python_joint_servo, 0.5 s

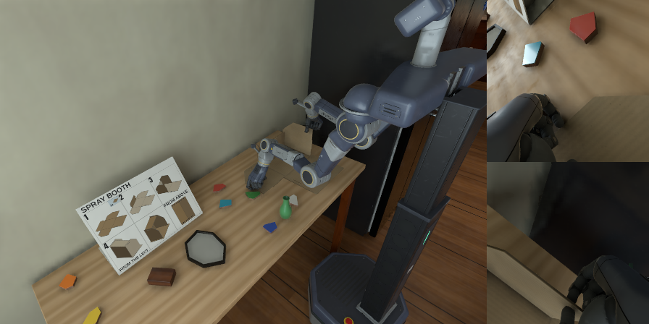R joints -31 36 23 72 -37 -98 82, 545 -132 146, 4 25 -97, 24 -94 -23, 0, tips 18 37 104, 20 52 101, 6 46 61, -10 43 57, -22 42 52. L joints 3 29 -9 54 -20 -85 98, 521 260 3, 1 -22 -98, 1 -98 22, 27, tips 16 -19 106, 16 -79 108, 6 -43 74, -10 -40 66, -22 -39 59. Torso joints 740. Base. Camera -313 928 946, 66 -46 -59, -61 -79 -7
right.servo_j([-0.549, 0.636, 0.405, 1.263, -0.648, -1.706, 1.430])
right.gripper.move(0.000)
right.move_thumb(0.018, 0.037, 0.104)
right.move_index(0.020, 0.052, 0.101)
right.move_middle(0.006, 0.046, 0.061)
right.move_ring(-0.010, 0.043, 0.057)
right.move_little(-0.022, 0.042, 0.052)
left.servo_j([0.048, 0.504, -0.159, 0.942, -0.350, -1.484, 1.710])
left.gripper.move(0.027)
left.move_thumb(0.016, -0.019, 0.106)
left.move_index(0.016, -0.079, 0.108)
left.move_middle(0.006, -0.043, 0.074)
left.move_ring(-0.010, -0.040, 0.066)
left.move_little(-0.022, -0.039, 0.059)
torso.move(0.740)
base.move(0.000, 0.000, 0.000)

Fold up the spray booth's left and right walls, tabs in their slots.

right.servo_j([-0.551, 0.632, 0.405, 1.222, -0.644, -1.684, 1.447])
right.move_thumb(0.020, 0.052, 0.096)
right.move_index(0.022, 0.043, 0.099)
right.move_middle(0.006, 0.045, 0.063)
left.servo_j([0.054, 0.509, -0.154, 0.944, -0.339, -1.488, 1.692])
left.gripper.move(0.023)
left.move_index(0.017, -0.071, 0.107)
left.move_ring(-0.010, -0.041, 0.066)
left.move_little(-0.022, -0.040, 0.059)
torso.move(0.739)
